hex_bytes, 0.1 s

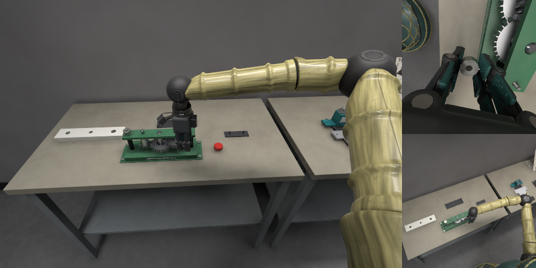R -64 520 556, 0 100 1, 10 0 99, 27. Base. Head -14 40. Camera 646, 0 65 76, 100 0 0

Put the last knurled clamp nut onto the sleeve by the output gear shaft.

7D78717608067ED71DFF7800800800800800
